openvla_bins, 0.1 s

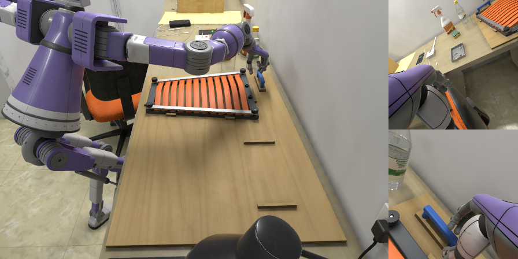R 276 -264 1336, 2 79 61, 94 -22 25, 30, tips 15 25 125, 24 70 125, 7 70 126, -10 40 66. L -595 -498 1496, 2 79 61, -95 20 -23, 96, tips 15 12 123, 21 -106 124, 4 -106 125, -13 -107 122. Base. Camera 1479, -3 -79 -61

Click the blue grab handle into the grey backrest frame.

133 125 132 129 139 135 80 128 128 128 128 128 128 128 128 128 128 128 128 128 128 128 128 128 128 255 128 128 128 128 128 128 128 128 128 128 128 128 128 128 128
